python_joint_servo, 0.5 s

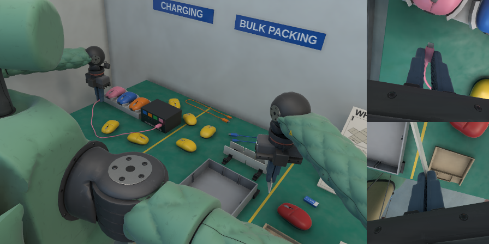R joints 89 104 -77 143 -80 97 -153, 381 -488 200, 0 0 -100, 21 -98 0, 1. L joints 78 56 -81 105 83 -90 36, 761 321 60, 0 -1 -100, -22 -98 0, 11. Torso joints 583. Base. Camera -251 -451 750, 79 27 -55, 35 -93 4
right.servo_j([1.559, 1.824, -1.343, 2.504, -1.397, 1.689, -2.662])
right.gripper.move(0.001)
left.servo_j([1.359, 0.982, -1.409, 1.836, 1.453, -1.577, 0.624])
left.gripper.move(0.011)
torso.move(0.583)
base.move(0.000, 0.000, 0.000)

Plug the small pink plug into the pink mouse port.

right.gripper.move(0.000)
left.servo_j([1.360, 0.980, -1.409, 1.826, 1.450, -1.576, 0.542])
left.gripper.move(0.000)
